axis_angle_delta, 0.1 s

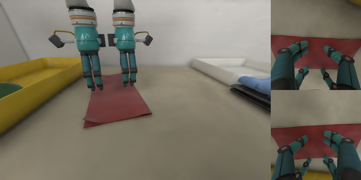R 497 32 34, 0 0 -100, -96 -28 0, 42, tips 0 -30 146, 12 29 147, -12 29 147. L 470 123 33, -1 0 -100, 96 28 -1, 42, tips 0 30 145, 12 -29 146, -12 -29 147. Base. Head 0 29. Camera 187 0 157, 88 0 -48, 0 -100 0

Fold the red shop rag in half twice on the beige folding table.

right position: 0.1 -0.1 -1.2; rotation: 0.58 -0.77 0.28 0.1; gripper: 4.2; thumb: 0.0 0.0 0.0; index: 0.0 -0.1 0.0; middle: 0.0 0.0 0.0
left position: 0.1 0.0 -1.0; rotation: -0.40 -0.85 -0.33 0.2; gripper: 4.2; thumb: 0.0 -0.1 0.0; index: 0.0 0.0 0.0; middle: 0.0 0.0 0.0
head: 0.0 0.1
